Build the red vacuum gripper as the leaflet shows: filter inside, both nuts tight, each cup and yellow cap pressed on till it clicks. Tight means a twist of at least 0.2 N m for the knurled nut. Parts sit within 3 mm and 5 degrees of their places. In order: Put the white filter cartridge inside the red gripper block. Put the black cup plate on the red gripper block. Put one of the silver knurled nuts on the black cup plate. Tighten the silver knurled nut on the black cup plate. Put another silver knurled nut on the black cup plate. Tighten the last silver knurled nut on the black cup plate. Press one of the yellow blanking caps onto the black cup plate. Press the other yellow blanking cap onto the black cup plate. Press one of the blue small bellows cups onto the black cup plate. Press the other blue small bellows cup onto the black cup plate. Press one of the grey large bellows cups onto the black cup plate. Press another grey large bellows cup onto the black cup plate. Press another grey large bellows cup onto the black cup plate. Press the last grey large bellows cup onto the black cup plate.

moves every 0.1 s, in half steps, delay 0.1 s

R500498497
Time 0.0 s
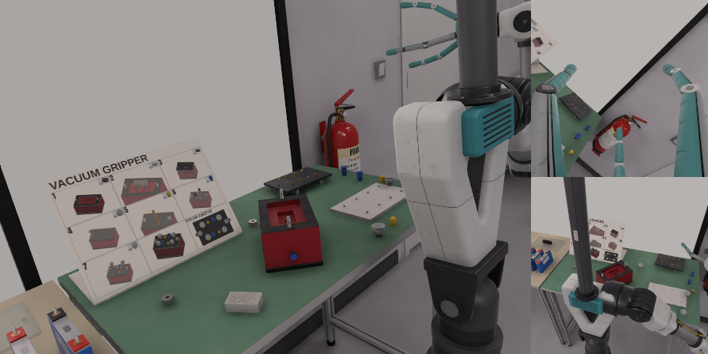C520 R593520547420507559557480579175t500404700i583548700m417548700e663602508

R500494497t500506500i495497500m505497500
R498488496t500512500i490494500m510494500
R499486494t500512500i490494500m510494500
R499488494t500511500i491495500m509495500
Rt500511500i490495500m510495500
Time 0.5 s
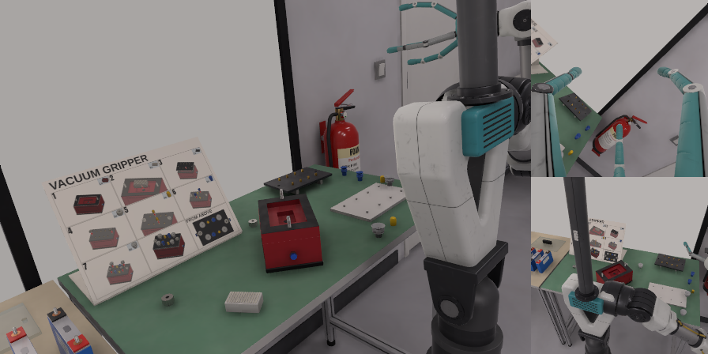C520 R593519547420507559557480580154t500417700i572542700m428542700e664600509

Rt500511500i491495500m509495500
Rt500511500i491495500m509495500
Rt500511500i491494500m509494500
Rt500511500i491494500m509494500
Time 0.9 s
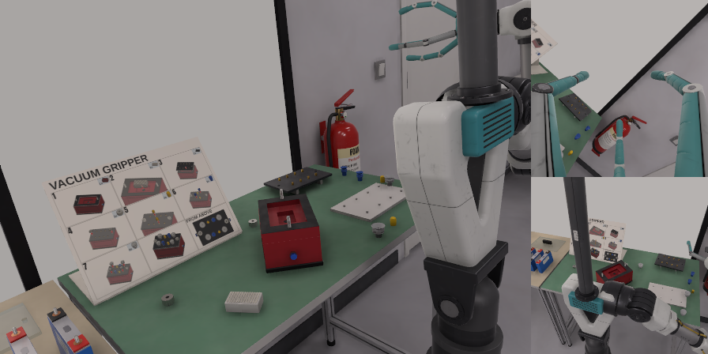C520 R593519547420507559557480580129t500430700i562536700m438536700e664600509

Rt500511500i490494500m510494500
R499496494t500511500i490495500m510495500
R501494493t500511500i490495500m510495500
Rt500505500i490494500m510494500
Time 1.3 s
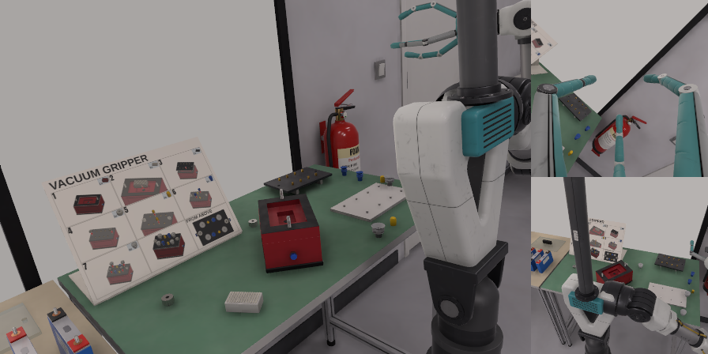C520 R593519547420507559557480580096t500447700i548528700m452528700e664600509

Rt500508499i490494499m510494499
Rt500502500i499499500m501499500
Rt500504500i495497500m505497500
Rt500500501i501501500m499501500
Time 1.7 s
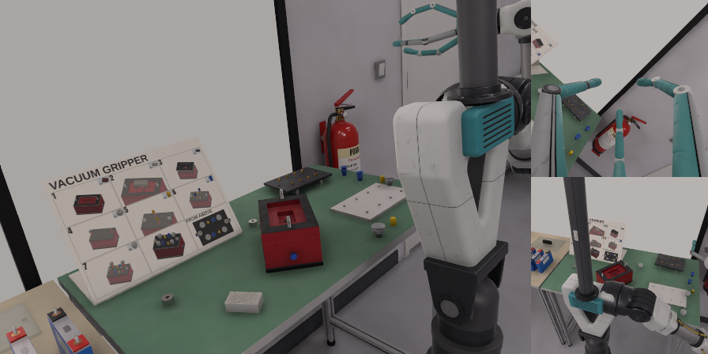C520 R593518546420507559557480580078t500454699i539523699m461523699e664600509

R498498496
R497498495m498501500
R491496495501498498500t500500499
R482496493501494498500
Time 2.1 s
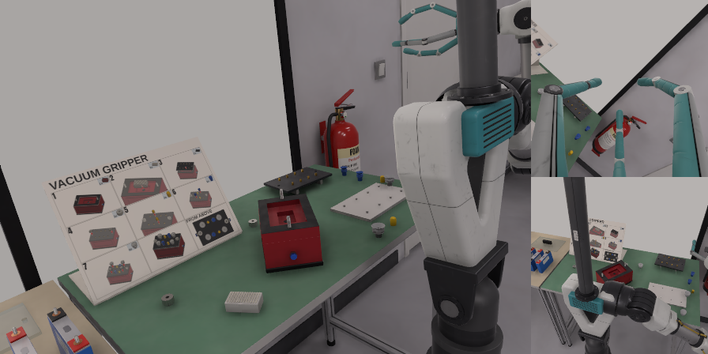C520 R592518546420507559557480580078t500455700i539523699m461523699e664600509

R470496489503492500500e485504509
R460496486504488498500e479506514
R448496481504484498500e475504518
R436496477504480495500e474500523
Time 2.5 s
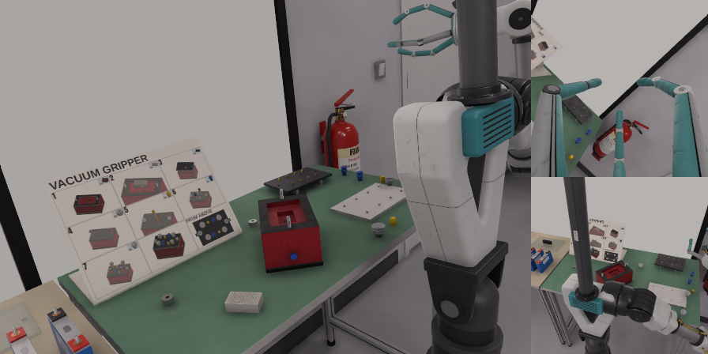C520 R587518545417507555553478582078t500455699i539523699m461523699e663599511

R427496470507478495500e470498525
R418496465508476493500e467496528
R411498457508472493500e463494530
R405498449508468493500e461492533
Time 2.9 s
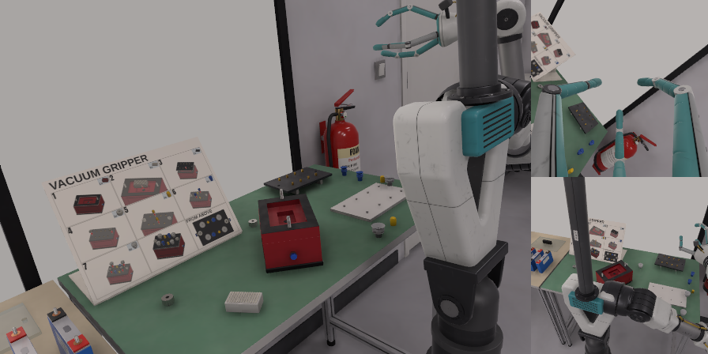C520 R573518539410509543540473588078t500455699i539523699m461523699e658597517

R398500441509466492500e458490536
R396502432509464492500e456486536
R395504423510462490500e454484538
R396508416510462490500e452482538
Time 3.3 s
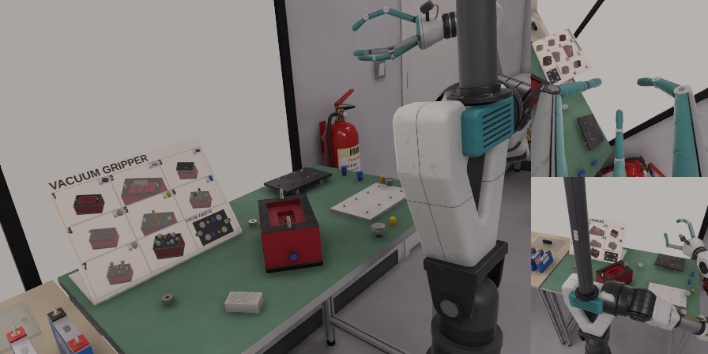C520 R555519528404512525520468592078t500455699i539523699m461523699e652593523

R397514407512460489500e450478537
R400518401512460489500e448476536
R405522395511458486500e451472535
R413528391511460486500
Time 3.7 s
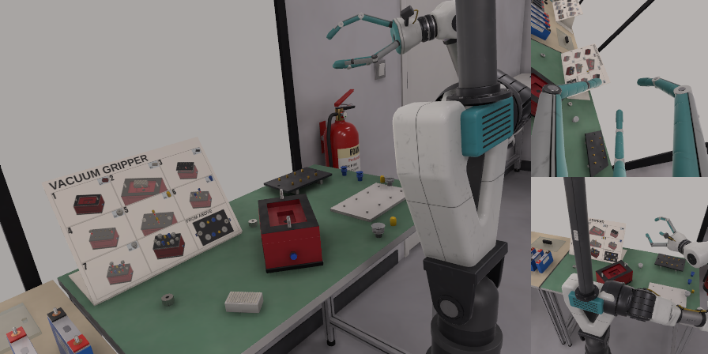C520 R538522512402518504497461592078t500455699i539523699m461523699e645587530

R420534389510460485500
R428540388511460483500e459466529
R437546390509462482500e463464527
R446550392509464482500e468462523
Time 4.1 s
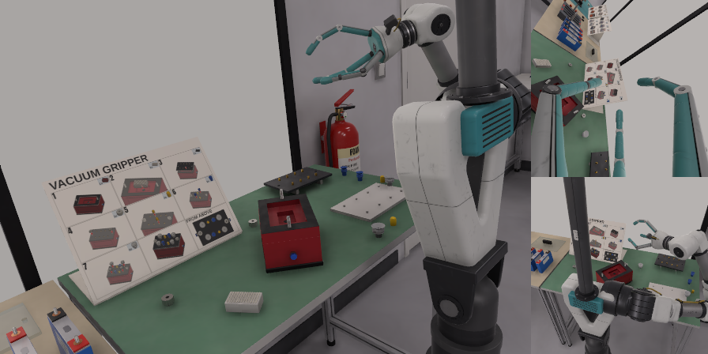C520 R525530493405528484473457586078t500455699i539523699m461523699e638579536

R456554395508466481500e474462523
R464558402508468481500e478460518
R471562408506470479500e485460516
R479562414505472481500e491458511
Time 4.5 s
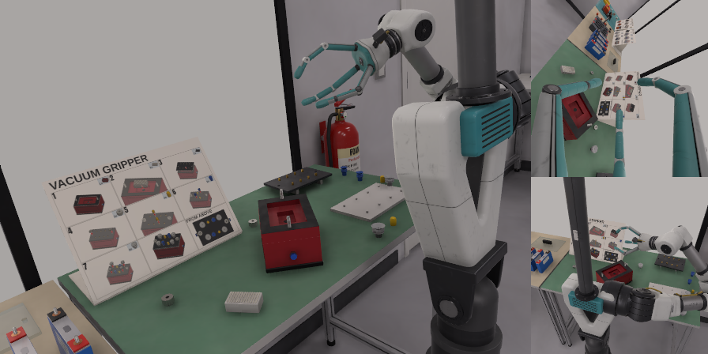C520 R519540476413539469453458578078t500455699i539523699m461523699e632571540

R486562422503476480500e494460511
R491560431502478481500e495462506
R496560438502480481500e501464506
R500558446502482481500e503464505
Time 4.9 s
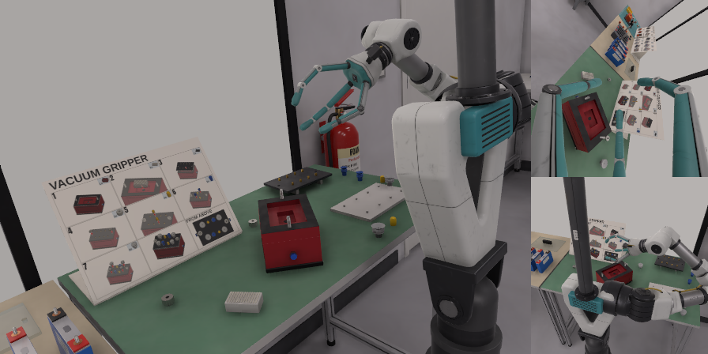C520 R517552464423549458439463570078t500455699i539523699m461523699e629564543

R502552453503486484500e505466504
R504548460503488484500e507468503
R508542465501490486500e507474501
R508538471500492487500e511480499
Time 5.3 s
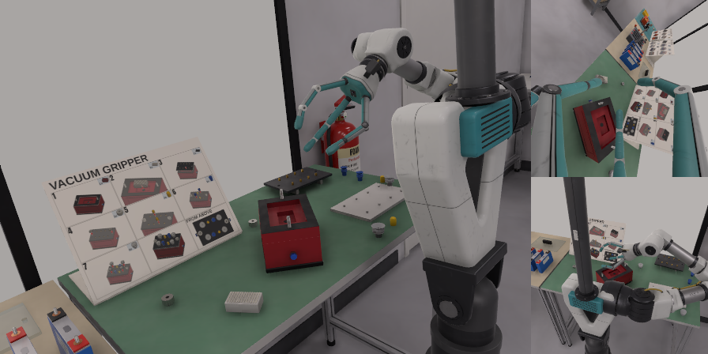C520 R519561457431556453430468564078t500455699i539523699m461523699e628558544

R507532475502492488500e510482500
R505526481502494491500e513484500
R504520483501496493500e513488500
R503514487e512492497
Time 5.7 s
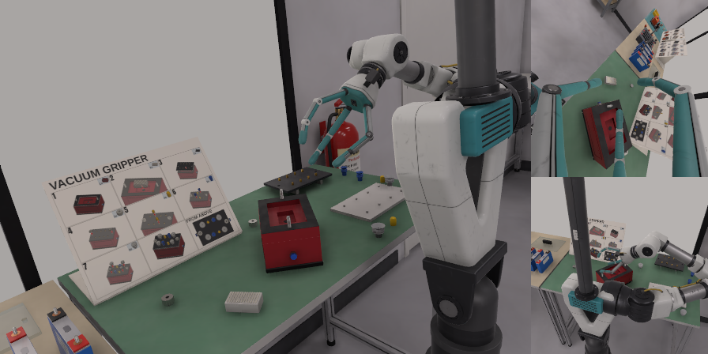C520 R520566454436559451427472562078t500455699i539523699m461523699e627555544

R502508491500498497500
hold
hold
hold
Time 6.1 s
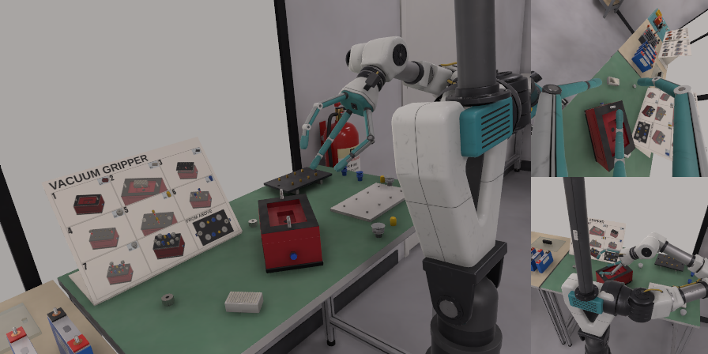C520 R520567453437560450426473561078t500455699i539523699m461523699e627554544

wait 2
R498500496501500498500
R494502495
R484506495504498498500
R471510495505496497500e462512506
R457516493508494496500e438518507
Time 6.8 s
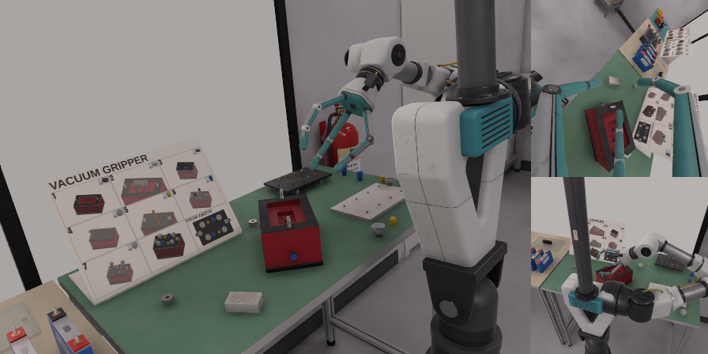C520 R519568453438561451425473560078t500455699i539523699m461523699e623554545

R445524489509492495500e418522506
R436528484512492494500e402522504
R427534480515490491500e383524499
R419536473516490493500e372526490
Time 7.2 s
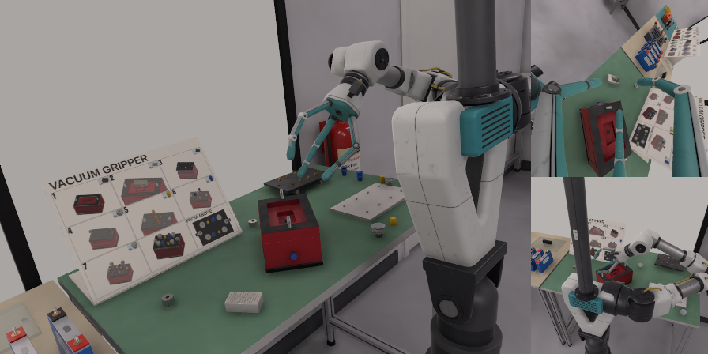C520 R510572452443566451421472555078t500455699i539523699m461523699e606557546

R415540465518490491500e366526482
R416542458518492491500e366526472
R418542452518492491500e368524463
R423540449519492492500e373522457
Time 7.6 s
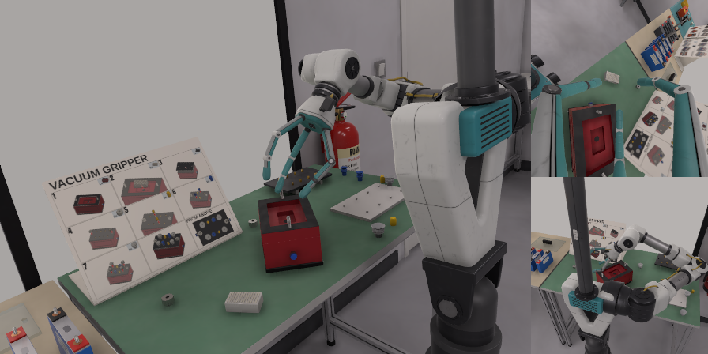C520 R497580447449573454417472548078t500455699i539523699m461523699e583561542

R430538446519494492500e384518456
R440532447518496494500e397516453
R449526452514496496500e415514455
R461520459512496497500e433512462
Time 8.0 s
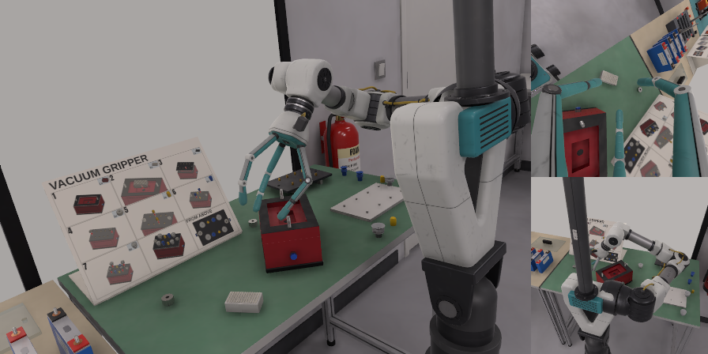C520 R485587440455580460414472542078t500455699i539523699m461523699e563564534

R472516467510498498500e453510470
R483510479
R492504488503500500500
R498502493
